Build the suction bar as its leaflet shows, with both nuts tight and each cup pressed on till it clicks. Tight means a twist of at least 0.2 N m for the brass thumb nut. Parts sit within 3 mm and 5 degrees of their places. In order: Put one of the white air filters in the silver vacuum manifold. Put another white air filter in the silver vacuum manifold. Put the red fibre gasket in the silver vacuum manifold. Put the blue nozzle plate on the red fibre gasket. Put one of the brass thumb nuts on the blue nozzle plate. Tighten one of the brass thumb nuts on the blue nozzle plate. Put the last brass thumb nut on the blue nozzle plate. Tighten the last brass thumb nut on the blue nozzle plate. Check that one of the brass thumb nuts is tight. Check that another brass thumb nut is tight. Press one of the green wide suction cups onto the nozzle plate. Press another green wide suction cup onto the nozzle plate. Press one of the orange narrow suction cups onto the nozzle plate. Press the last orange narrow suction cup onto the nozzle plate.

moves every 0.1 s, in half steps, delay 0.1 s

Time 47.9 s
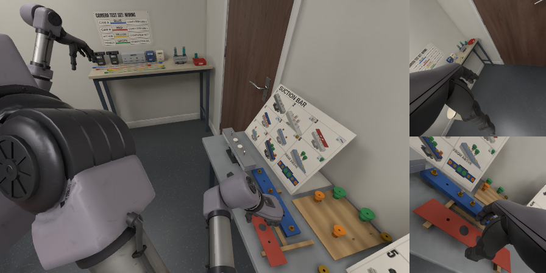C538 R548648331500600500598500520064t515507625i524586625m505586625r489541566l473538559e504601245 L363570475500600500464500407096t515512623i526395624m505394625r484394622l460398603e346581400

R500516500t500501500i500499500m500499500r500499500l500500501
R500512500t500503500i500497500l500500501
Rt500499500i500499500
hold
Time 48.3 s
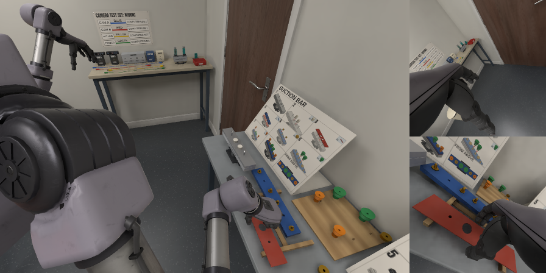C538 R548651331500600500598500520060t515510624i524584625m505585625r489540566l473538560e501602246 L363570475500600500464500407096t515512623i526395624m505394625r484394622l460398603e346581400

Rt500501500i500498500m500498500l500500499
Rt500505500i500495500m500495500
Rm500495500
Rt500505500i500495500m500495500
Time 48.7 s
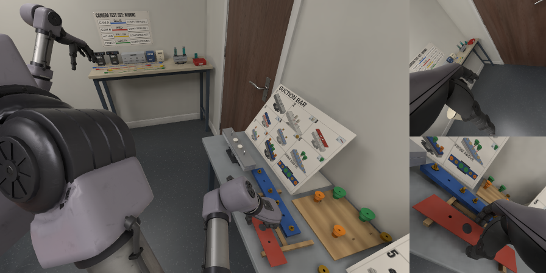C538 R548651331500600500598500520053t515513624i524580625m505581626r489540566l473538559e502602246 L363570475500600500464500407096t515512623i526395624m505394625r484394622l460398603e346581400

Rt500504500i500496500m500495500
Rt500504500
Rm500498499
Rt500509499i500497500m500497499r500501498l500500498
Rt501512498i500495499m500495498r500500497
Rm500495499r500500497l500500497
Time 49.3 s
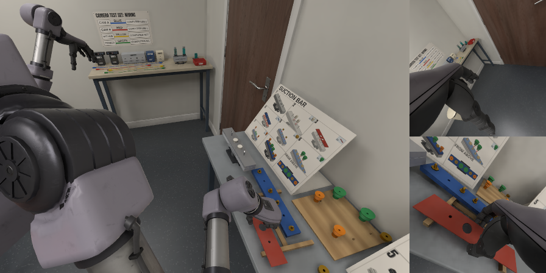C538 R548651331500600500598500520047t515516624i523577625m505577625r489540564l473538558e502602246 L363570475500600500464500407096t515512623i526395624m505394625r484394622l460398603e346581400

Rt501512498i499493499m500493498r500500497
Rm500493499r500500497l500500498
Rr500500497l500500498
R500498500r500501497l500500498
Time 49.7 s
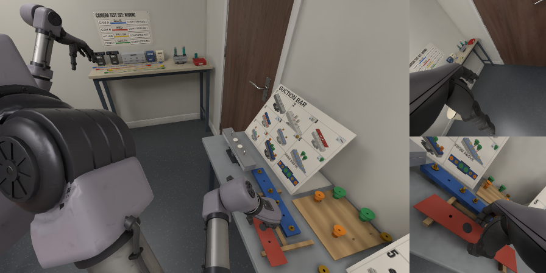C538 R548651331500600500598500520045t515516624i523577625m505577625r489540561l473538555e502602246 L363570475500600500464500407096t515512623i526395624m505394625r484394622l460398603e346581400

R500488500
R501474502r500501498l500501498
R499458510
R498444523503498501500r500501498l500501498
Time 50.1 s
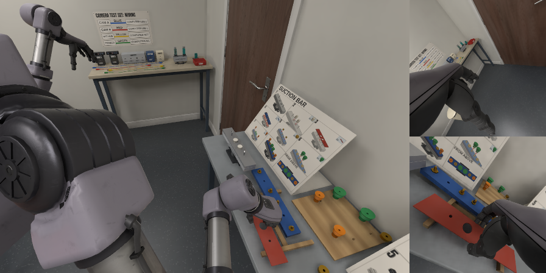C538 R548647331500600500598500520045t515516624i523577625m505577625r488541558l473538553e505600245 L363570475500600500464500407096t515512623i526395624m505394625r484394622l460398603e346581400

R497440543504498499500
R500438560504498499500
R496448573506498501500r500501499l500501499
R496454577507498500500
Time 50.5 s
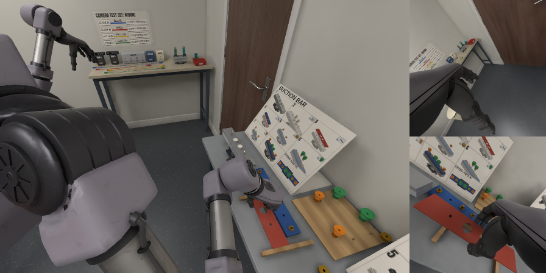C538 R547634342500600504598499522045t515516624i523577625m505577625r488542556l473539551e505607258 L363570475500600500465500407096t515512623i526395624m505394625r484394622l460398603e346581400

R495462578506498501500
R492468582504498499500
R493474587
R492478589
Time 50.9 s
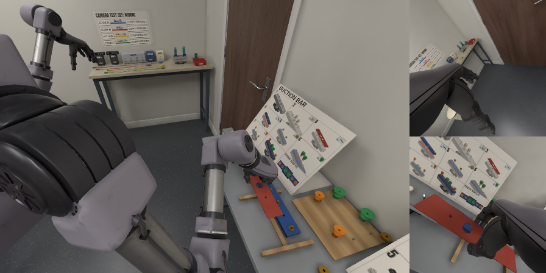C538 R546626359500600508597498523045t515516624i523577625m505577625r488543555l472540551e495618285 L363570475500600500464500407096t515512623i526395624m505394625r484394622l460398603e346581400

R492482589500498500500
R494486588
R494490588497498499500
R491494588494498499500
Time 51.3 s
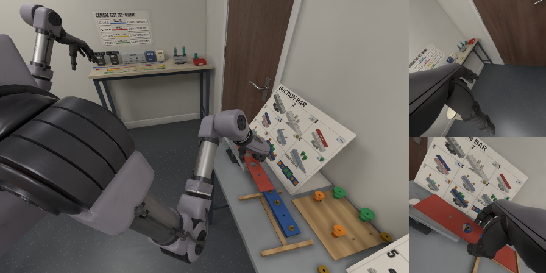C538 R544622379499600507597499524045t515516624i523577625m505577625r488543555l472540551e486617311 L363570475500600500465500407096t515512623i526395624m505394625r484394622l460398603e346581400

R491498590494498499500
R491502590494500499500
R489510587494500499500
R488518583494498499500
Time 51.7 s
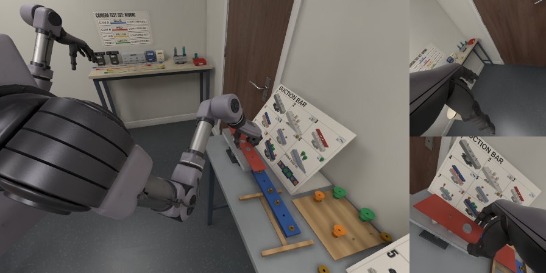C538 R543622396499600503597500525045t515516624i523577625m505577625r488543555l472540551e482612327 L363570475500600500465500407096t515512623i526395624m505394625r484394622l460398603e346581400

R488524568
R488524551500498500500
R493516526
hold
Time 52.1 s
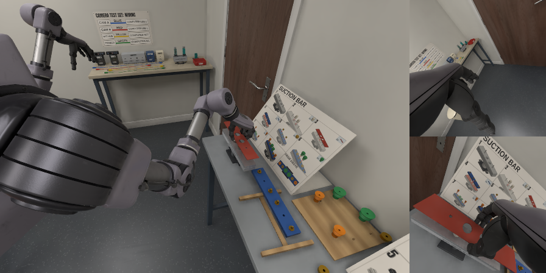C538 R539627412499600499596501526045t515516624i523577625m505577625r488543555l472540551e478606338 L363570475500600500464500407096t515512623i526395624m505394625r484394622l460398603e346581400

hold
hold
R502502499
R502504499502500499500
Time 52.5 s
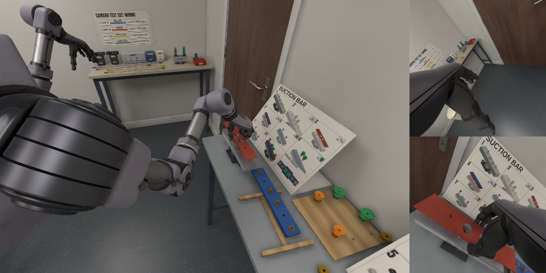C538 R539627412500600500596500526045t515516624i523577625m505577625r488543555l472540551e478606338 L363570475500600500464500407096t515512623i526395624m505394625r484394622l460398603e346581400

R502508499501500497500
R500508500
R500508500
R500506500
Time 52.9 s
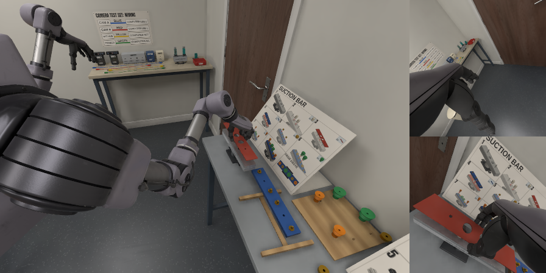C538 R540629412501600500596499526045t515516624i523577625m505577625r488543555l472540551e478606338 L363570475500600500464500407096t515512623i526395624m505394625r484394622l460398603e346581400

R501506497
R500504500
R500504500
R500504500
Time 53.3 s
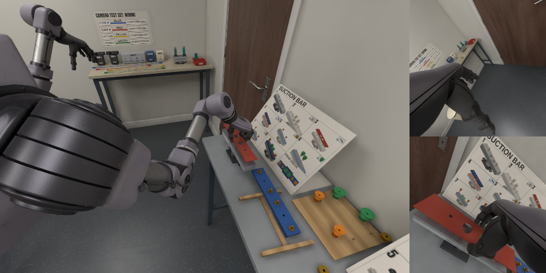C538 R540630412501600500596499526045t515516624i523577625m505577625r488543555l472540551e478607337 L363570475500600500464500407096t515512623i526395624m505394625r484394622l460398603e346581400

R500504500
R500506500
R500508500
R500510500
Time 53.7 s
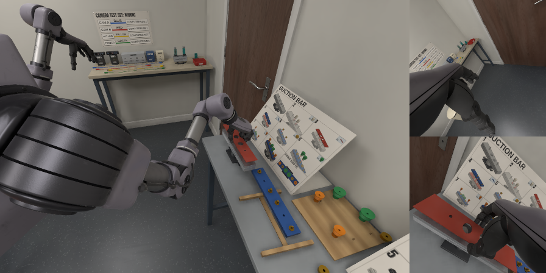C538 R540632412501600500596499526045t515516624i523577625m505577625r488543555l472540551e478607337 L363570475500600500464500407096t515512623i526395624m505394625r484394622l460398603e346581400

R500512500
R500512500
R500510500
R501508502
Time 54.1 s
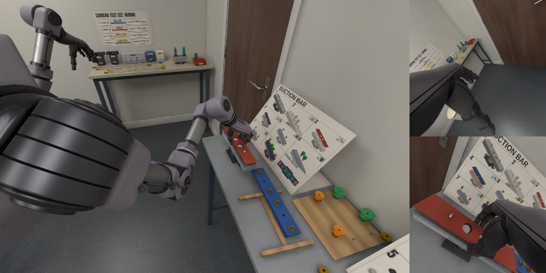C538 R540634412501600500596499526045t515516624i523577625m505577625r488543555l472540551e477607336 L363570475500600500464500407096t515512623i526395624m505394625r484394622l460398603e346581400

R501508502
R502510499
R502510499
hold
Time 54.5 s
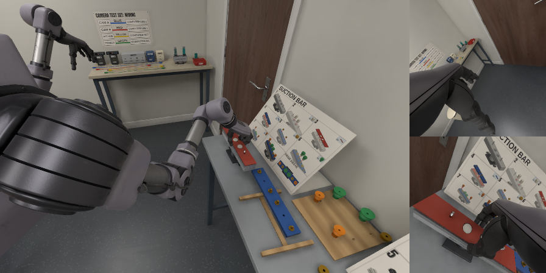C538 R540636412501600500596499526045t515516624i523576625m505576625r488543555l472540551e477608336 L363570475500600500464500407096t515512623i526395624m505394625r484394622l460398603e346581400

R500502500
R500500500
hold
hold
hold
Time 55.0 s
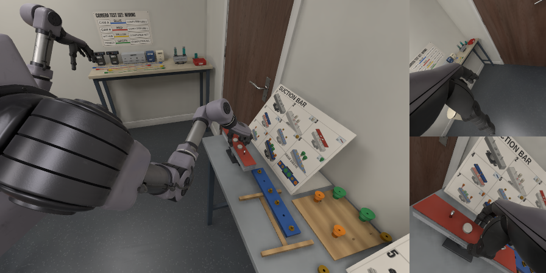C538 R540636412501600500596499526046t515515624i523576625m505576626r488543555l472540551e477608336 L363570475500600500464500407096t515512623i526395624m505394625r484394622l460398603e346581400

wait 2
Rt501507500i500497500m500497500
Rt500501500i500499500m500499500
Rt500499500i500501500m500501500
hold
Rt500499500i500501500m500501500
Ri500501500m500501500
Rt500495500i500505500m500505500r500500501
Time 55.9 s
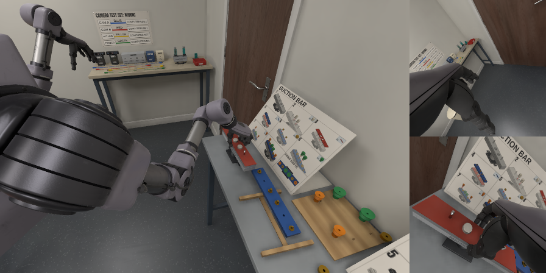C538 R540636412501600500596499526050t515513624i523578625m505578626r488543555l472540551e477608336 L363570475500600500464500407096t515512623i526395624m505394625r484394622l460398603e346581400

Rt500494500i501507500m500507500r500498505l500499504
Rt500496500r500499505
Rt500499500r500499505l500499505
Rr500499505l500499505
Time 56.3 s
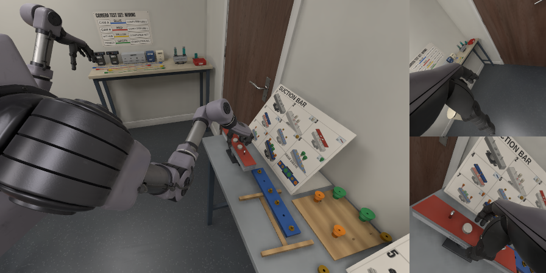C538 R540636412501600500596499526061t515508624i524584625m505584626r488542561l473539555e477608336 L363570475500600500464500407096t515512623i526395624m505394625r484394622l460398603e346581400

Rr500499505
R500494500r500499504l500499503
R500482500
R502468492
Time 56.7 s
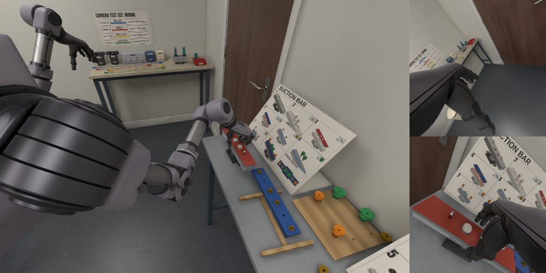C538 R540635412501600500597499526061t515508624i524584625m505584626r489540566l473537559e478607336 L363570475500600500464500407096t515512623i526395624m505394625r484394622l460398603e346581400

R506460477501500502500
R517466453t500501500
R526474425502500503500
R533486408502502503500
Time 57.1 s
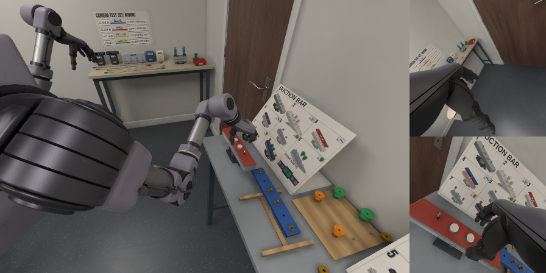C538 R543627402500600502597500526061t515509624i524584625m505584626r489540566l473537560e481611330 L363570475500600500464500407096t515512623i526395624m505394625r484394622l460398603e345581400

R537496401502502503500
R539508400502500503500
R541516400502500503500
R543524399504502502500
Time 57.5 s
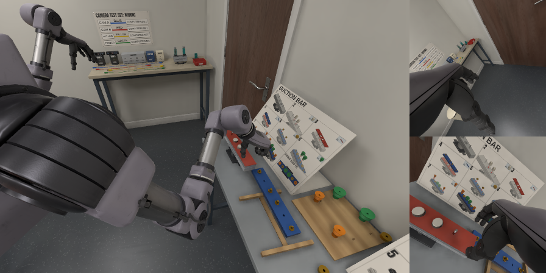C538 R552629380497600504597501526060t515509624i524584625m505584626r489540566l473537560e493616307 L363570475500600500464500407096t515512623i526395624m505394625r484394622l460398603e345581400

R542528405504502499500
R541530407504500499500
R541532410
R536530421503500501500
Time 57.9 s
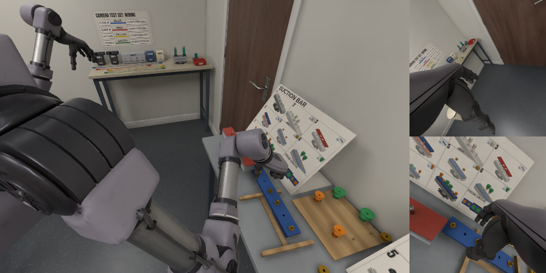C538 R561635360498600507597500525060t515509624i524584625m505584626r489540566l473537560e509610276 L363570475500600500464500407096t515512623i526395624m505394625r484394622l460398603e345581400

R528526438504502502500
R516516463
R507506486502500499500
hold
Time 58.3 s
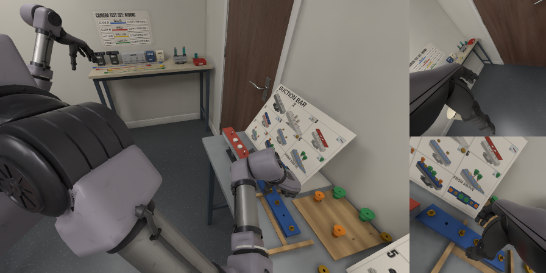C538 R565639350497600509597500524060t515509624i524584625m505584626r489540566l473537560e517601262 L363570475500600500464500407096t515512623i526395624m505394625r484394622l460398603e345581400

R500500500
hold
R502508499
R501524502
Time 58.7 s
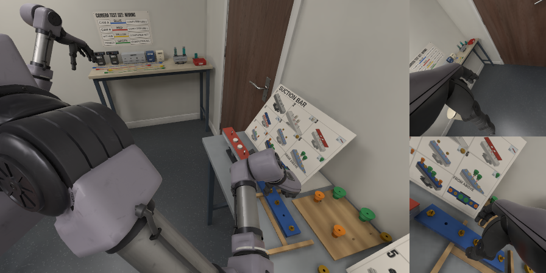C538 R565640350498600509597500525060t515509624i524584625m505584626r489540566l473537560e516601261 L363570475500600500464500407096t515512623i526395624m505394625r484394622l460398603e346581400

R499534503
R498536504501500497500
R499532503
R499528503
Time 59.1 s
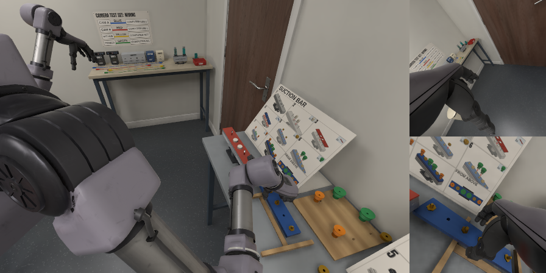C538 R565647351499600509597499525060t515509624i524584625m505584626r489540566l473537560e511606264 L363570475500600500464500407096t515512623i526395624m505394625r484394622l460398603e346581400

R501518502
hold
hold
Rt500502500i500498500m500498500
Rt500506500i499495500m500494500
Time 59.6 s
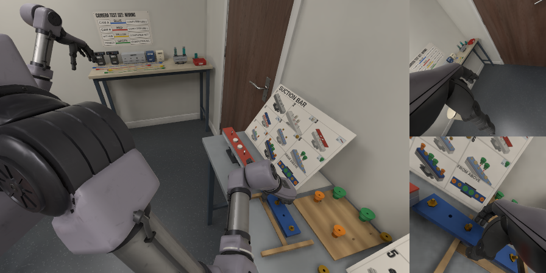C538 R565649351499600509597499525060t515509624i524584625m505584626r489540566l473537560e509607265 L363570475500600500464500407096t515512623i526395624m505394625r484394622l460398603e346581400

Rt500509500i499491500m500491500
Rt500510500i499490500m500490500
Rt500499500i500495500m500494500
Rt501506500m500496499
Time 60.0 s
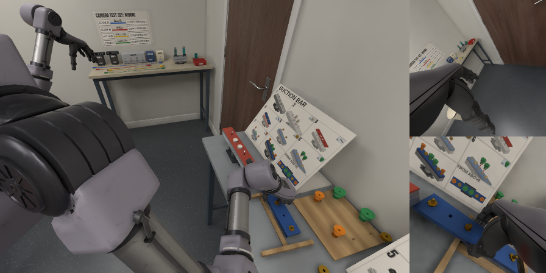C538 R565649351499600509597499525047t514514625i523576625m505576626r489540566l473537560e509607265 L363570475500600500464500407096t515512623i526395624m505394625r484394622l460398603e346581400

Rt502525495i499490498m500489496r500500498l500500498
Rt504541488i499482496m500482493r500500497
Rt504545484i498479495m500479492r500500497l500500497
Rt505545483i498476494m500476491r500500497
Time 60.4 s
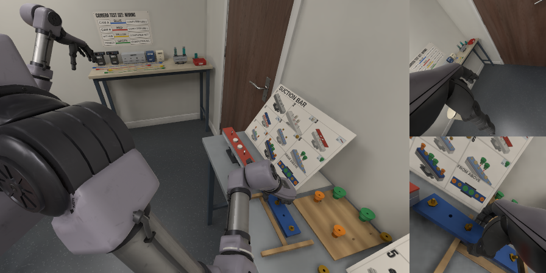C538 R565649351499600509597499525044t514517624i523575625m505575625r489540563l473537557e509607265 L363570475500600500464500407096t515512623i526395624m505394625r484394622l460398603e346581400

Rt505545483r500500497l500500498
Rt505544484i498477494r500500497l500500498
Rt505541486i498479495m500478493r500500497l500500498
Rt503530492i499485497m500484495
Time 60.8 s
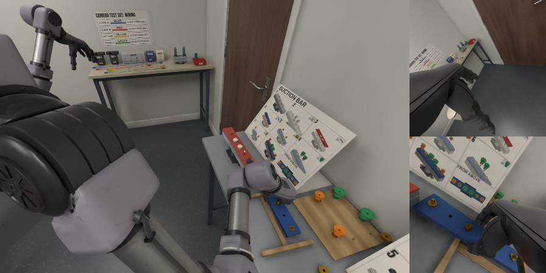C538 R565649351499600509597499525043t514517624i523575625m505575625r489540560l473537555e509607265 L363570475500600500464500407096t515512623i526395624m505394625r484394622l460398603e346581400

Rt501511499i500495500m500494499r500500501l500500501
Rt500500499i500501500m500500499
Rt500500499m500501500
Rt500501500i500501500
Rt500500501i500501500m500501500
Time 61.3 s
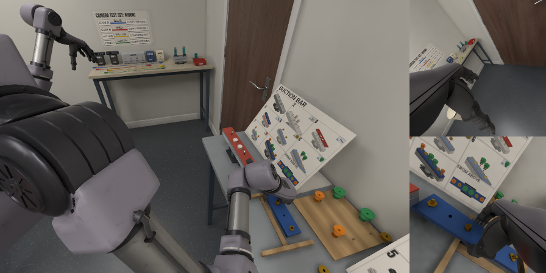C538 R565649351499600509597499525048t514514624i523577626m505577626r489540560l473537556e509607265 L363570475500600500464500407096t515512623i526395624m505394625r484394622l460398603e346581400

Rt500498500i500503500m500503500
Rt501494500i501506500m500506500r500500502l500500501
Rt501493500i501508500m500508500r500500504l500500502
Rt501496500m500505500r500500504l500500503
Rt501500500i500502500m500502500r500500503
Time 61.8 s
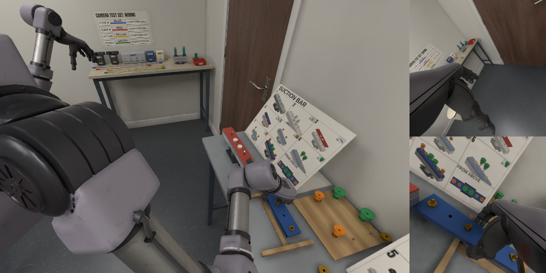C538 R565649351499600509597499525062t515508625i524584626m505584626r489540563l473537557e509607265 L363570475500600500464500407096t515512623i526395624m505394625r484394622l460398603e346581400

Rt500502500i500499500l500500502
R500498500r500500501
R499486498
R501474497
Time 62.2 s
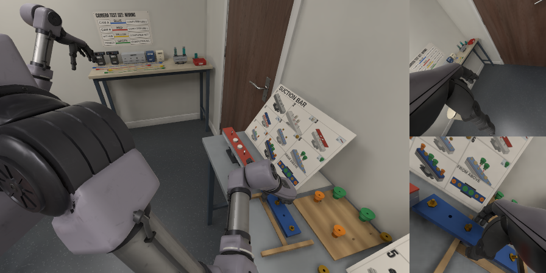C538 R565648351499600509597499525061t515509625i524584626m505585626r489540566l473537559e510607264 L363570475500600500464500407096t515512623i526395624m505394625r484394622l460398603e346581400

R501468497
R502468499
R501468497
R501472497498500501500
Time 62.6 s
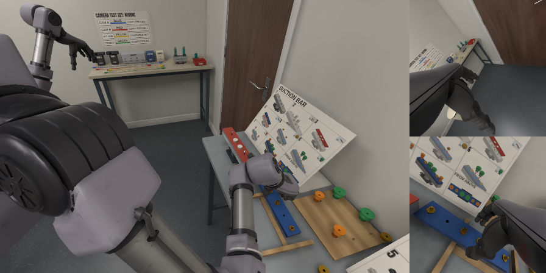C538 R565641351499600509597499525060t515509625i524584626m505585626r489540566l473537560e515602262 L363570475500600500464500407096t515512623i526395624m505394625r484394622l460398603e345581400

R500482500
hold
hold
hold
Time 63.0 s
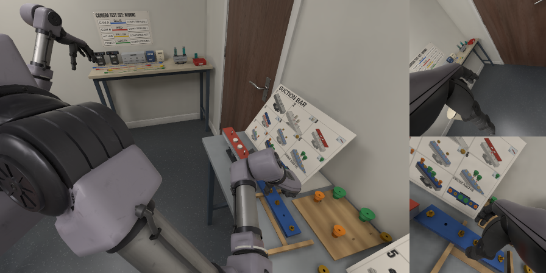C538 R565639351498600508597499525060t515509625i524584626m505585626r489540566l473537560e516601262 L363570475500600500464500407096t515512623i526395624m505394625r484394622l460398603e346581400

R500516500
R498532501
R498538501
R499536503
